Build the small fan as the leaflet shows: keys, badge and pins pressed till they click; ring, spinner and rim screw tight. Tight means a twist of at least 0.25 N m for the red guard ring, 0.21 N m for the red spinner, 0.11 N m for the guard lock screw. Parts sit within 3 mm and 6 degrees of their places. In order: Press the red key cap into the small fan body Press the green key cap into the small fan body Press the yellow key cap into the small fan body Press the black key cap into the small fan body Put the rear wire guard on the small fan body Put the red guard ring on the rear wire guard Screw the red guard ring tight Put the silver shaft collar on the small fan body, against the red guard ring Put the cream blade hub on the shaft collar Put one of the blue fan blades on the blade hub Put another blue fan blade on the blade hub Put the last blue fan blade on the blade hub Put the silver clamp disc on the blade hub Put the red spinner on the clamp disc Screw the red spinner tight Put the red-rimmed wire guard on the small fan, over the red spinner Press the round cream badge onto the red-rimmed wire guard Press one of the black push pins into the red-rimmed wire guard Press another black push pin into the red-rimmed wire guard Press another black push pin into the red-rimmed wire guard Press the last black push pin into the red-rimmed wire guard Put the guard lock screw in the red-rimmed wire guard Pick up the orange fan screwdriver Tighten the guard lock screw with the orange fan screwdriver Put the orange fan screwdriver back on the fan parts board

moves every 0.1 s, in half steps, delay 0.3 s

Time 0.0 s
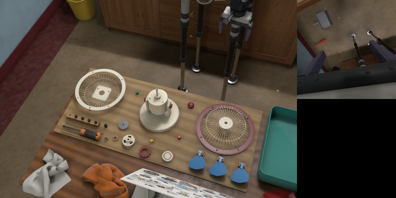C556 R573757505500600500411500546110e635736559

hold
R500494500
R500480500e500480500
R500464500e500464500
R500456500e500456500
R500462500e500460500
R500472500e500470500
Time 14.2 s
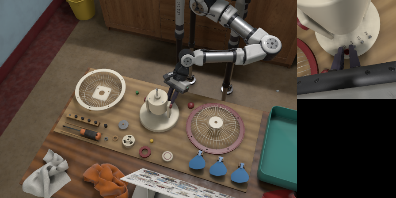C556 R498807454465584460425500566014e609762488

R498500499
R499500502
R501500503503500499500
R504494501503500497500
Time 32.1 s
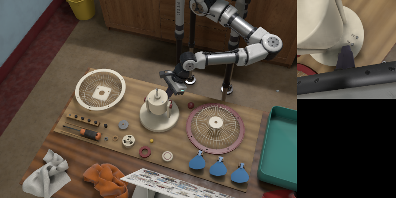C556 R493805456454586477456500590000e609759487

R500506500
R500512500
R500516500
R500516500
hold
R500518500
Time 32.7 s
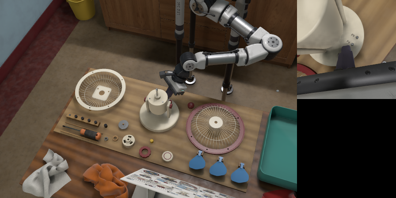C556 R493805456453585477456500590000e609760487

hold
R500516500
hold
hold
hold
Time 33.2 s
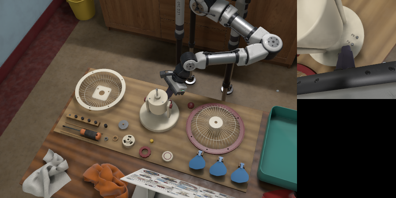C556 R493805456453585476456501590000e609760488

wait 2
R504498501501500498500
R512492502
R525478496501502498500
R537466486501504498530
R555472461501508498500
R568484436502510501500
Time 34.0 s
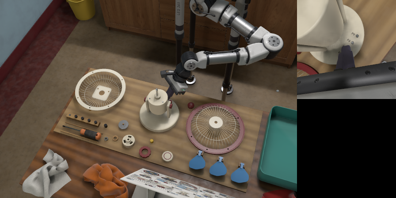C556 R495803456454585477456501590000e611758489

R576490421502512501500
R571490417500512500500e513486517
R550494416498512499500e500486496
R526498422498510499500e485498477
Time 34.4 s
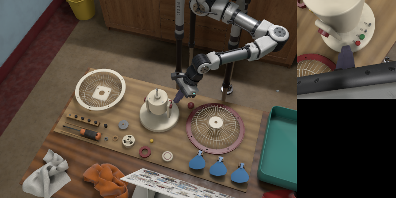C556 R509799444452586481462500593007e617754497

R509500441501508498500e481502472
R498500459e482500474
R487500461500504500500e476498468
R474502454498506499500e466498458
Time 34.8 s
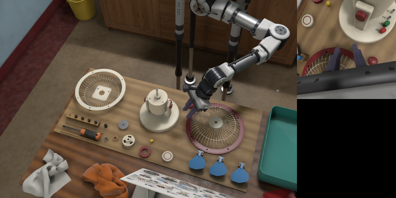C556 R516798429451586485470500595030e615753493

R447504446500508500500e449498441
R421504443500512500500e431500428
R401506451498512499500e416498422
R392506463499512497500e413498430
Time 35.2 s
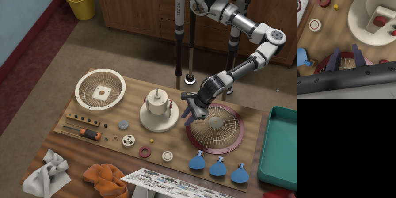C556 R510798419451586487474500597030e608753484

R401510474500510500500e419500442
R416514480500508500500
R445518486
R470520493
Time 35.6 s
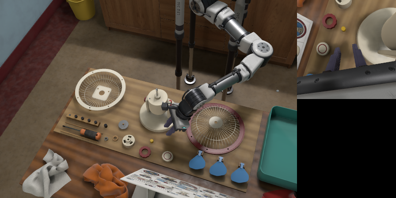C556 R486800410450587492484499599030e590753470

R491514497
hold
R500500500
hold
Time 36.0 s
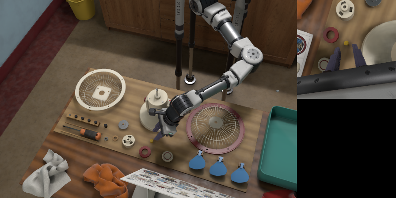C556 R481803409451587493485500599030e583754466

R499502502
R496508500
R490516498
R484526496499500502500
R481534495
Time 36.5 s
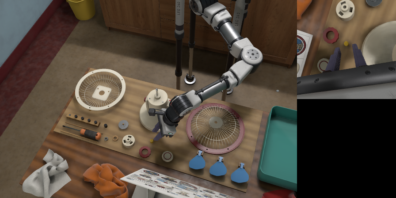C556 R480804409450587492485500599030e583755466

R482530496
R485522499e491504497
R490516498497500501500
R492514499
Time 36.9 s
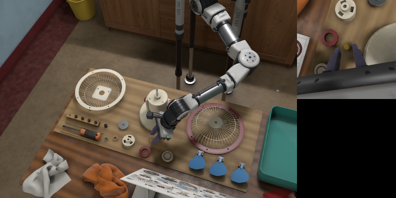C556 R477810408450586492485500599030e579758465

R496510500500500500500
hold
hold
R500498500500500500470
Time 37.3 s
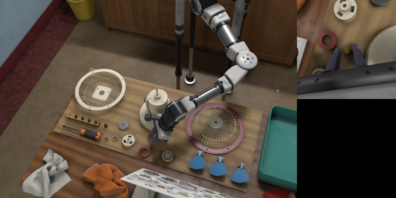C556 R475813408449586492485501599030e578759465

hold
R501500498
hold
hold
hold
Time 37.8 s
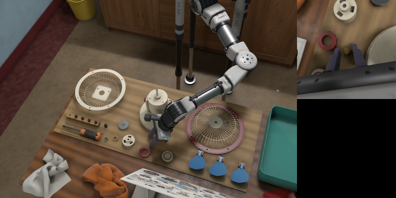C556 R475813408449586492485501599014e578759465

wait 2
R504490501
R512476502500496500500
R533464502500484500500
R557456502500472500500
